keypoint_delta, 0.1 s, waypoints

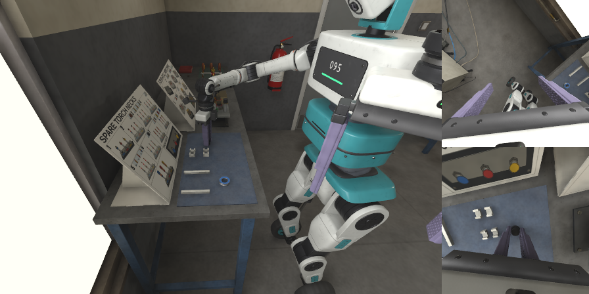R -58 523 766, 0 100 0, 30 0 96, 23. L 205 219 173, 0 100 0, -84 0 55, 128. Base. Camera 542, 0 59 81, 100 -1 0

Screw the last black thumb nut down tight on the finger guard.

R500494500503500509497500491 L500500501500500499500500499 B500500500
